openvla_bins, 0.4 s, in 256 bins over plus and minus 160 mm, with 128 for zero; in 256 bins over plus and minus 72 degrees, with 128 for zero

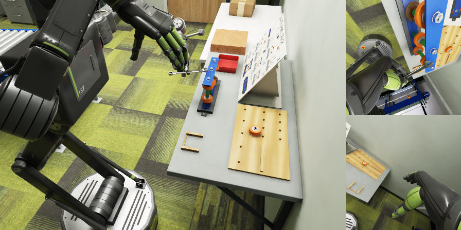R -33 -129 621, 3 75 67, 96 15 -22, 96, tips 15 -12 123, 21 106 124, 4 106 125, -13 107 122, -28 104 102. L 57 -187 1170, 7 71 -70, -3 -70 -72, 0, tips 14 -40 123, 24 -53 125, 5 -54 125, -11 -43 56, -22 -42 51. Base. Camera 1599, -3 -75 -67

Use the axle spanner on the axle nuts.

129 128 128 128 128 128 255 128 128 128 128 128 128 128 128 128 128 128 128 128 128 128 126 125 131 130 162 159 0 128 128 128 128 128 128 128 128 128 128 128 128 128 128 128 128 128 128
